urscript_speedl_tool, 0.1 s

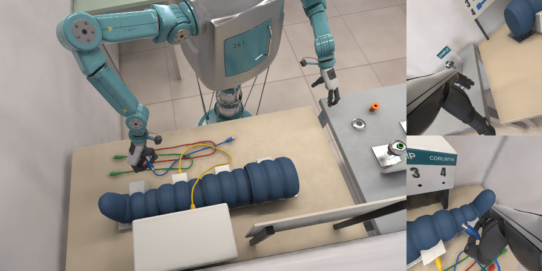R -260 905 330, 34 94 -4, -75 25 -61, 4, tips 18 33 106, 18 60 108, 6 45 63. L 460 995 672, 0 100 0, -48 0 88, 96, tips 15 12 123, 21 -106 124, 4 -106 125. Base. Camera 1928, -6 90 44, 100 7 0

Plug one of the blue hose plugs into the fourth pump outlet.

speedl(in_tool([0.046, 0.025, 0.012, -0.04, 0.12, 0.42]), a=5) # right
rq_move(255) # right
set_thumb([0.000, 0.000, 0.000]) # right
set_index([0.000, 0.000, 0.000]) # right
set_middle([0.000, 0.000, 0.000]) # right
speedl(in_tool([0.000, 0.000, 0.000, 0.00, 0.00, 0.00]), a=5) # left
rq_move(0) # left
set_thumb([0.000, 0.000, 0.000]) # left
set_index([0.000, 0.000, 0.000]) # left
set_middle([0.000, 0.000, 0.000]) # left
set_base([0.000, 0.000, 0.00])
